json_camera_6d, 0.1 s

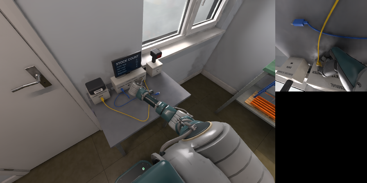R 45 -86 873, 26 -74 63, -6 64 77, 1, tips 16 35 124, 16 56 125, 7 45 63, -10 43 56, -22 41 51. Base. Head -33 52. Camera 673, 0 -62 -79
{"arm": {"position": [0.045, -0.086, 0.873], "rotation": [0.965, 0.232, -0.121, -0.056, 0.635, 0.770], "gripper": 0.001, "thumb": [0.016, 0.035, 0.124], "index": [0.016, 0.056, 0.125], "middle": [0.007, 0.045, 0.063], "ring": [-0.010, 0.043, 0.056], "little": [-0.022, 0.041, 0.051]}, "base": [0.000, 0.000, 0.000], "head": [-0.577, 0.906]}

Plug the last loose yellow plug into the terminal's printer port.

{"arm": {"position": [0.039, -0.092, 0.877], "rotation": [0.967, 0.228, -0.117, -0.056, 0.636, 0.769], "gripper": 0.000, "thumb": [0.017, 0.064, 0.111], "index": [0.021, 0.029, 0.112], "middle": [0.007, 0.045, 0.063], "ring": [-0.010, 0.043, 0.055], "little": [-0.021, 0.041, 0.051]}, "base": [0.000, 0.000, -0.001], "head": [-0.576, 0.906]}
